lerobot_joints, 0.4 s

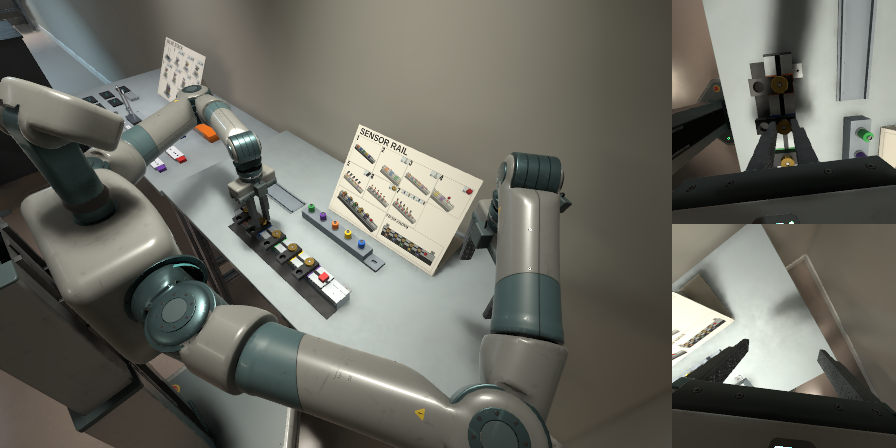R joints 103 70 -79 100 -81 112 -108, 525 -499 244, 0 0 -100, -65 -76 0, 128. L joints 88 33 -86 137 91 -93 -164, 404 111 78, 0 0 -100, 100 5 0, 27. Torso joints 654. Base. Camera 52 -587 814, 49 51 -71, 71 -70 -1
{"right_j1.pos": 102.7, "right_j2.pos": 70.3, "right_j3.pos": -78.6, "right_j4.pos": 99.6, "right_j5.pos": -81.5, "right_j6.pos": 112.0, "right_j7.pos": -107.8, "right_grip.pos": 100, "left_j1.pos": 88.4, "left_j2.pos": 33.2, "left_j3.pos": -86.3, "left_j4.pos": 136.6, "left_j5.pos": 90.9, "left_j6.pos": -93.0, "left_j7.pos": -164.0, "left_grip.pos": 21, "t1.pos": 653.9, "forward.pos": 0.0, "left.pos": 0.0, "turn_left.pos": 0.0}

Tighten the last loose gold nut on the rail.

{"right_j1.pos": 103.1, "right_j2.pos": 70.1, "right_j3.pos": -78.4, "right_j4.pos": 99.4, "right_j5.pos": -81.3, "right_j6.pos": 112.5, "right_j7.pos": -107.8, "right_grip.pos": 100, "left_j1.pos": 89.6, "left_j2.pos": 33.3, "left_j3.pos": -87.0, "left_j4.pos": 136.5, "left_j5.pos": 91.8, "left_j6.pos": -92.2, "left_j7.pos": -129.0, "left_grip.pos": 33, "t1.pos": 649.8, "forward.pos": -0.1, "left.pos": -0.2, "turn_left.pos": 0.0}
